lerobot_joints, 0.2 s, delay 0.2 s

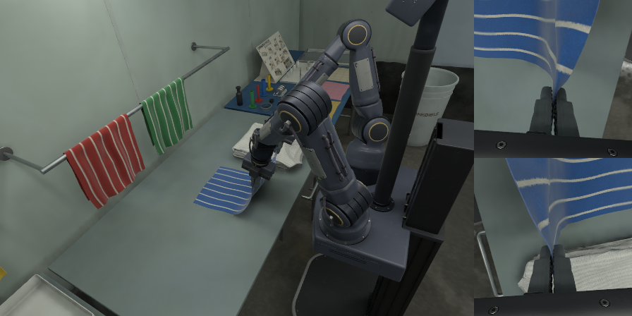R joints -31 23 -8 122 -38 36 -37, 397 -99 1024, 24 0 -97, 97 -1 24, 2. L joints -22 20 -1 124 -41 36 -37, 395 123 1024, 24 0 -97, -97 0 -24, 3. Torso joints 593. Base. Camera -3 812 1772, 44 -66 -61, -87 -48 -11
{"right_j1.pos": -31.4, "right_j2.pos": 22.9, "right_j3.pos": -7.7, "right_j4.pos": 122.3, "right_j5.pos": -37.5, "right_j6.pos": 35.8, "right_j7.pos": -36.9, "right_grip.pos": 2, "left_j1.pos": -22.0, "left_j2.pos": 20.2, "left_j3.pos": -1.1, "left_j4.pos": 124.1, "left_j5.pos": -41.4, "left_j6.pos": 36.5, "left_j7.pos": -37.4, "left_grip.pos": 3, "t1.pos": 593.0, "forward.pos": 0.0, "left.pos": 0.0, "turn_left.pos": 0.0}

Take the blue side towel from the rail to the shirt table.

{"right_j1.pos": -33.5, "right_j2.pos": 25.6, "right_j3.pos": -10.0, "right_j4.pos": 129.8, "right_j5.pos": -41.7, "right_j6.pos": 28.4, "right_j7.pos": -29.9, "right_grip.pos": 0, "left_j1.pos": -24.4, "left_j2.pos": 22.6, "left_j3.pos": -4.1, "left_j4.pos": 131.6, "left_j5.pos": -47.1, "left_j6.pos": 30.0, "left_j7.pos": -29.1, "left_grip.pos": 5, "t1.pos": 593.0, "forward.pos": 0.0, "left.pos": 0.1, "turn_left.pos": 0.0}
